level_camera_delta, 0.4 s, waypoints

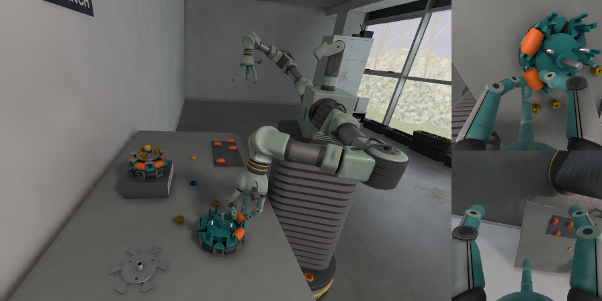R 140 147 1482, 0 100 0, -20 0 -98, 142, tips 0 -82 147, 71 41 147, -71 41 147. L 85 446 525, -16 98 -12, -89 -19 -41, 16, tips 0 31 146, 7 -4 144, -7 -4 145. Base. Camera 513, 3 41 91, 100 -7 0

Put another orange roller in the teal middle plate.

R500500500500500500500 L500511500500500500485t500487496i498508497m502508497 B500500500
